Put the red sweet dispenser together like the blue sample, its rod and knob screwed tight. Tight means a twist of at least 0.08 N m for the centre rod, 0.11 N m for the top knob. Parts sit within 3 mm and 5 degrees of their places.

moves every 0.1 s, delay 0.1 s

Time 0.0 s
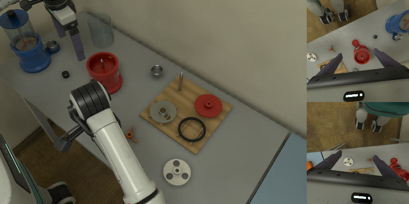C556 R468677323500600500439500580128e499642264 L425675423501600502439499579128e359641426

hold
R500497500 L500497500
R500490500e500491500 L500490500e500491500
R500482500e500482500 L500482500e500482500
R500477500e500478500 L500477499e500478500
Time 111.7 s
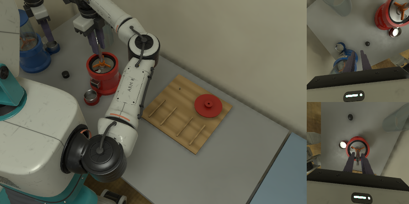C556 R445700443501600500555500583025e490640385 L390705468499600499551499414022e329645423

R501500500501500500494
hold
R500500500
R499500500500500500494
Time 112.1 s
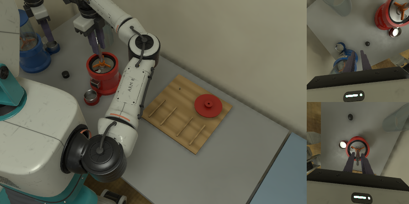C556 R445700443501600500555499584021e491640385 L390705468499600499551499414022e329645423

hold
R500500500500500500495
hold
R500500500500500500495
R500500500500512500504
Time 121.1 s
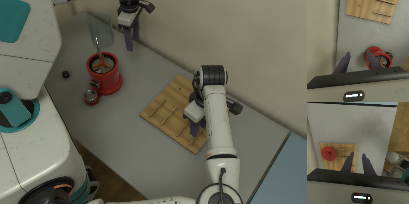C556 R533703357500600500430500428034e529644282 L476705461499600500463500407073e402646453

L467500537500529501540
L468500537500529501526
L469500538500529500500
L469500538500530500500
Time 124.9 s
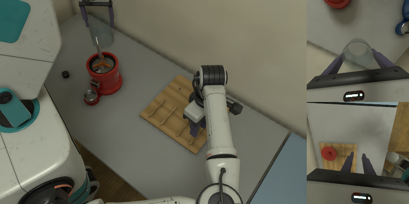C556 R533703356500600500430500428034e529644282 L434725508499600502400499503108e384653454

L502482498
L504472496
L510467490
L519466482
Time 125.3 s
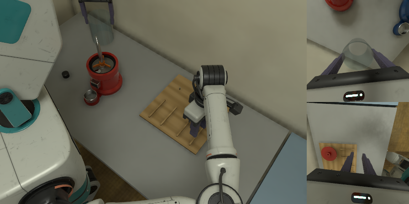C556 R533703357500600500430500428034e529644282 L435718507499600502400499503108e383650454

L527468474
L531470468
L533472466499500500500
L534475465
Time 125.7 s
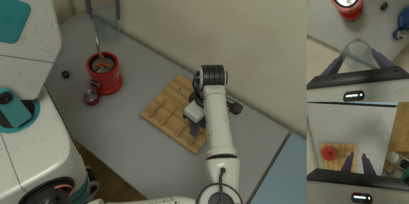C556 R533703357500600500430500428034e529644282 L446704497499600502400499503108e385645454

L535477465
L535478465
L535479465
L535481465
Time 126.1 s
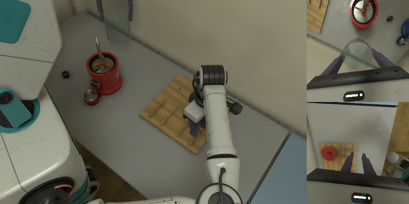C556 R533703357500600500430500428034e529644282 L461693481499600502400499503108e394642453

L536483466
L536484466
L536484466e531487490
L537483466
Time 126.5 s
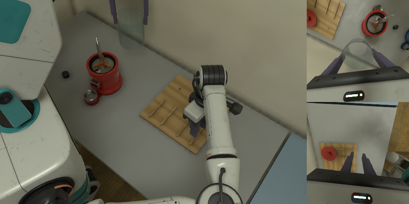C556 R533703357500600500430500428034e529644282 L477686466499600501400499503108e406638451

L535483468
L530487472
L522491479
L514494487
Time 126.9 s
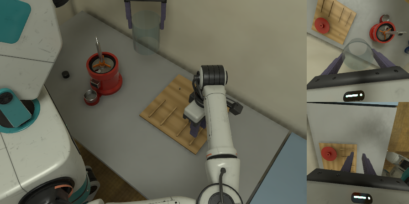C556 R533703356500600500430500428034e529644282 L492679452499600501400499503108e421633445

L508497493
hold
hold
L500499500
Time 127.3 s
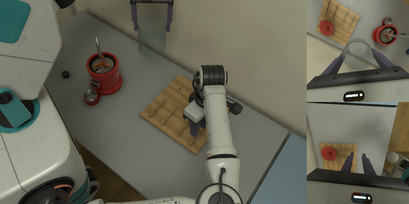C556 R533703357500600500430500428034e529644282 L496678448499600501400499503108e425632442

hold
B500500503
B500500512
B500500525
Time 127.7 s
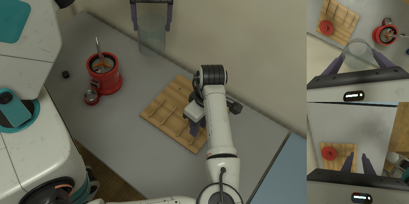C556 R532703357500600500431500428034e529644283 L495677449499600501400499502108e424632442

R499500501 L499500501 B500500539
L498500501 B500500550
R499500501 B500500559
L499499501 B500500566
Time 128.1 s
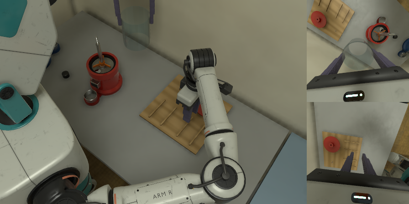C556 R526703373500600500441500420034e532644296 L477678459499600501401499490108e410632443

B500500571
R500499501 L499499500 B500500573
B500500573
B500500571
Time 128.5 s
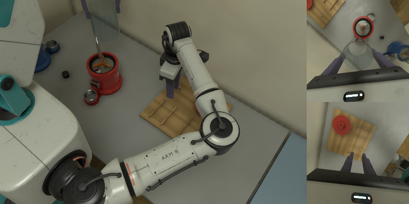C556 R511703398500600499460499409034e534644323 L445677471499600501405499468108e383632441

B500500566
B500500559
B500500550
R501500499 L501500500 B500500539
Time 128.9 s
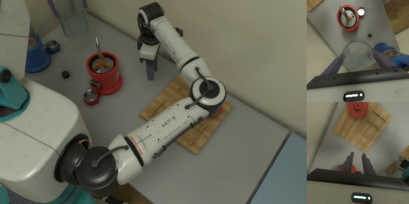C556 R494703416500600499478499402034e530644349 L414677475499600501413499450108e359632433

B500500526
L502499499 B500500513
R501501499 L502499499
hold
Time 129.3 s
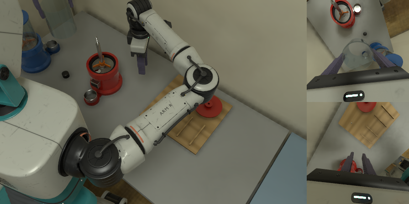C556 R487703422500600500485500401034e527644359 L404678475499600500417499444108e349632428

hold
hold
R501500500500500500520 L500499500
R506501499 L503494498
R512503497 L506488495e504490498
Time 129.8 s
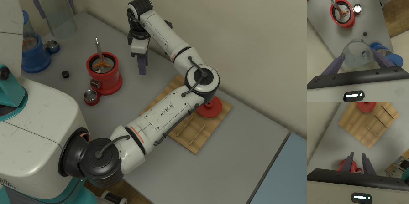C556 R488703422500600500485500401034e528644359 L404677475498600500417499444108e350632428

R523507494 L512479490e507480496
R535511492 L517472486e512474493
R543515490 L523467481e516472491
R547517489 L527466478e520472490
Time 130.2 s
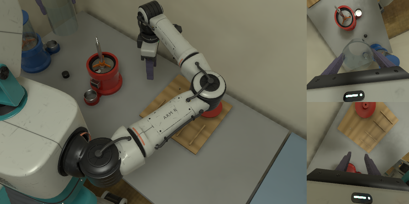C556 R498706419500600500485500401054e532646353 L409669471499600500417499444108e353625427

R548516490 L531468474e523471488
R549516491 L535471472e526476488
R549518491 L537475470e528483489
R549519491 L538481469e528484487
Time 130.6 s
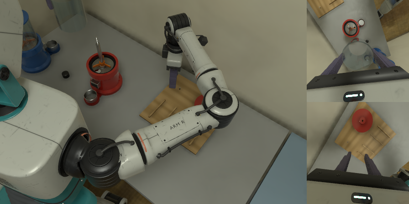C556 R519713415500600499485499401054e538649343 L423655460498600501417499444108e363613422

R547522490 L538489469e526486486
R545524490 L535496471e523491489
R542528491 L528505478e516498495
R539530492 L520513485
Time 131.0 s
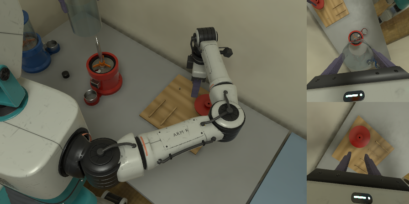C556 R540723411500600499485499401054e541653336 L439650446498600501417499444108e375607416

R529530495 L511521492
R518528497 L503528497
R509521499 L499537500
R503513500501500500500 L499545500
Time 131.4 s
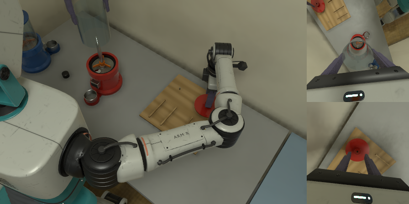C556 R553736408500600499485499401054e541657335 L445659442498600501417499444108e376610418

R500506500 L500549500
L500548500
L500540500
L500532500
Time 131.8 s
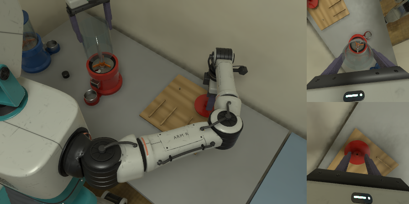C556 R554740408499600500485500401054e541659335 L445680442498600501417499444108e372619423

L500524500
L500517499
L500508500
hold
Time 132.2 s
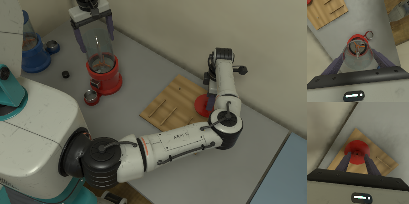C556 R554740408500600500485500401054e541659335 L445692442499600501417499444108e371624425

hold
L500499499
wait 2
L501500500
L501502500
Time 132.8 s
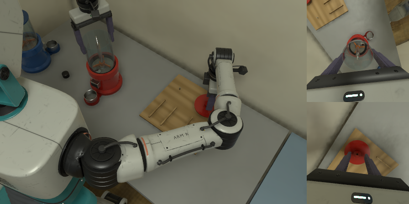C556 R554740408500600500485500401054e541659335 L445692442499600500417499444108e371624425

L501504499
L500505499
L500505500
L500505500
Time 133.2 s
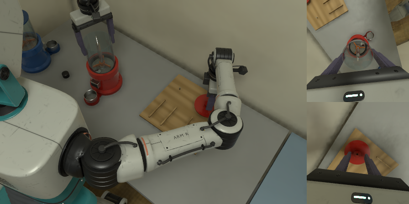C556 R554740408500600500485500401054e541659335 L445694442498600501417499444108e371625426

L500504500
L500502500
hold
hold
R501504502
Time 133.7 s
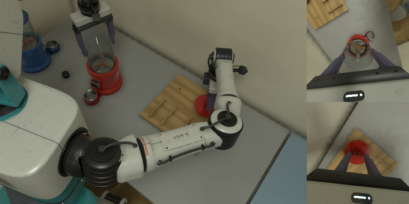C556 R554740408500600500485500401054e541659335 L445695442498600501417499444108e371626426

R501508503
R500511502
R500511501
R501509500
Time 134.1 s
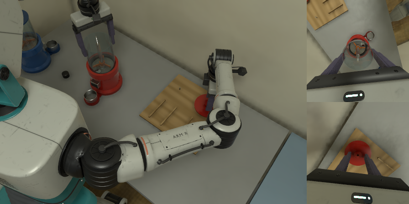C556 R554743409499600500485500401054e541660336 L445695442498600501417499444108e371626426

R501506500
hold
hold
hold
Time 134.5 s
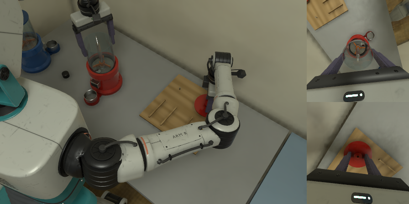C556 R554745409500600500485500401054e540661336 L445695442498600501417499444108e371626426

L500500500
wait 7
R500500500499500500460 L500500500500500500520
R500500500499500500460
R499500500500500500460
hold
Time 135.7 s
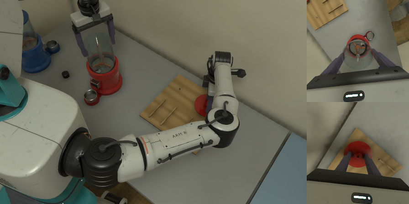C556 R554745409500600499485499401054e540661337 L445695442498600501417499444121e371626426

R500500500500500500463
hold
R500499500 L500499500
R500495500 L500496500
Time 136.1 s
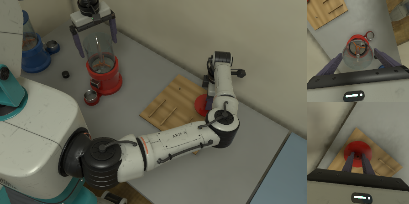C556 R554745409500600500485499401030e540661337 L445695442498600501417499444128e371626426

R499487500 L499490502500499500500
R495474502 L496481505500496500500
R488464504 L491474510500492500500
R478458508500499500500 L484474518500486500500
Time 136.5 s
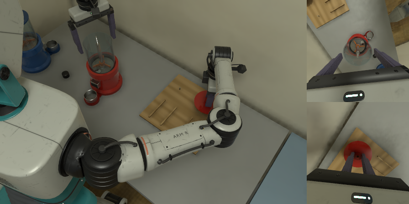C556 R552737409500600500485500401030e541659336 L444689443498600501419499441128e371624425

R470458511500498500500 L477480525500481500500
R465460512 L471489528500478500500
R462462512499498500500 L468497526500477500500
R460465512 L465506521500477500500
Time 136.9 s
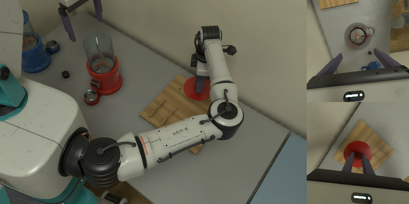C556 R539719414500600500487500401030e541652338 L434682454499600500440499420128e365621425

R459468511500498501500 L463515514500477500500
R459469511500498501500 L463524506500476500500e466505500
R459469512500498500500e488485520 L463529500500474501500e465505499
R458470512500498500500e486483522 L466534495500473500500
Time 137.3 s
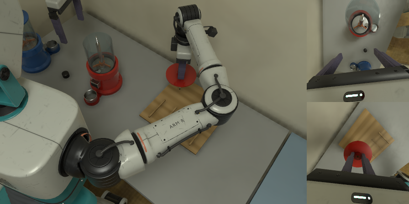C556 R521705419500600500490500401030e537647345 L418690460499600499473499404128e351623426

R457471513500498501500 L470539492500474500500
R457473513500498501500 L475541490500474500500
R457474514500498500500 L479542489500473500500
R456474514500498500500 L483545490499473500500
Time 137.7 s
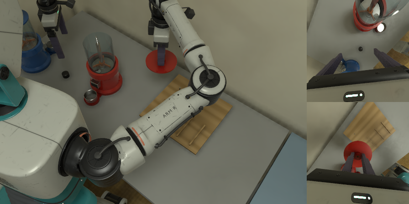C556 R502692425500600500493500400030e530640355 L405707457499600499514499401128e337628425

R455474514500498500500e473476522 L486547493499473500500
R456476514500498500500e471475520 L490547495500475500500
R455477513500498500500 L493544496500479500500
R454478514500498500500e465481519 L496538496500486500500e503512503
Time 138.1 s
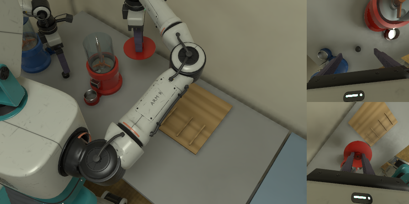C556 R482681431500600499496499400030e518631366 L399728454499600498551499414128e333635425

R453479515501498500500e461478517 L497530498501493500500
R453483515501498500500e459484516 L498521499
R453487515 L499514500500499500500
R454492514500499501500 L500506500
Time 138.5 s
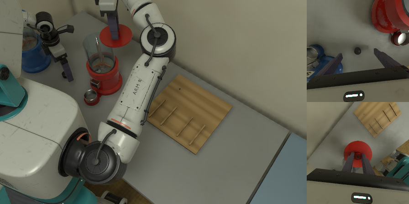C556 R461673437500600499499499400030e500623374 L398740453499600499560499420128e334640427

R459498513
R470507510501499500500
R482513507
R493514503
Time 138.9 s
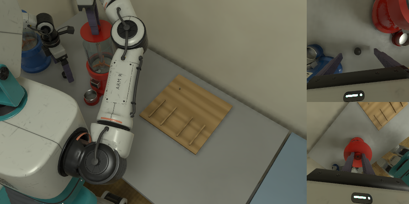C556 R445674442500600499500499400030e483623380 L398741453499600498560499420128e335641427

R498511501 L500500500
R500506500
hold
hold
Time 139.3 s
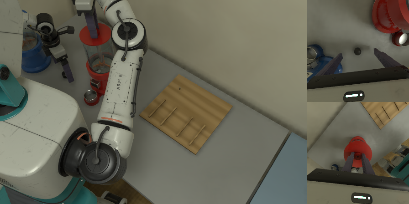C556 R444678443500600500500500400030e483625381 L398741453499600498560499420128e334641427

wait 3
R500501500
R500503500
R500505500
R500505500
R500505500
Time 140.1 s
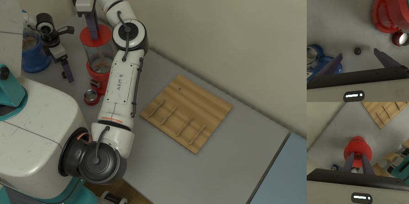C556 R444680443500600500500500400030e483626381 L398741453499600498560499420128e334641427

R500505500
R500505500
R500505500
R501505500
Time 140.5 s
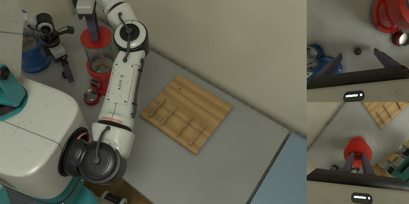C556 R444682443500600500500500400030e484627381 L398741453499600498560499420128e334641427

R501505500
R500505500
R500505500
R500505500
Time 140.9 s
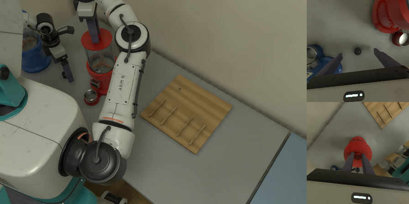C556 R444684443500600500500500400030e484628381 L398741453499600498560499420128e334641427

R500505500
R500506499
R500500500
R500499500
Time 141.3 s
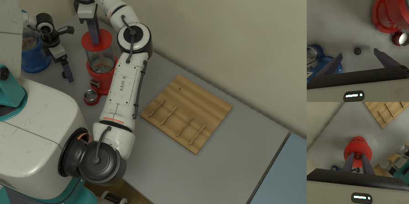C556 R444685443500600501500501400030e486629381 L398741453499600498560499420128e334641427

hold
hold
hold
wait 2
R501499499
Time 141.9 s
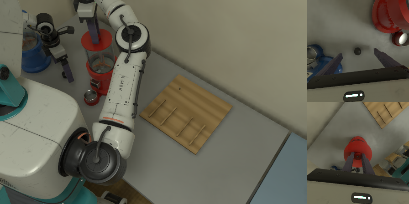C556 R444685443500600500500500400030e485628381 L398741453499600498560499420128e334641427

R501499498
R500501499
R499503500
R500504500
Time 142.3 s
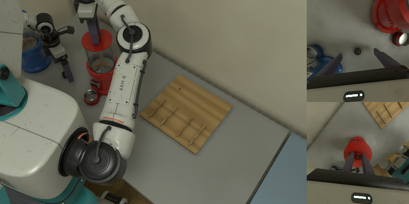C556 R444685443500600500500500400030e485628381 L398741453499600498560499420128e334641427

R500505500
R500505500
R500504500
R500500500
hold
